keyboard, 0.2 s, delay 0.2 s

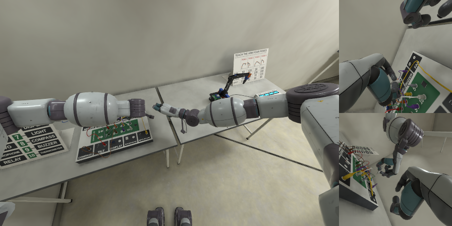R -78 587 507, -58 57 58, -71 -70 -2, 6, tips 24 39 133, 26 77 135, 9 54 93. L -275 588 468, -56 83 -2, 12 5 -99, 0, tips 25 -42 133, 27 -68 136, 9 -56 78. Base. Head 0 51. Camera 741, 0 78 63, 100 0 0

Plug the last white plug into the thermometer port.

R> s1 L> d8 s23 i1 e7 j4
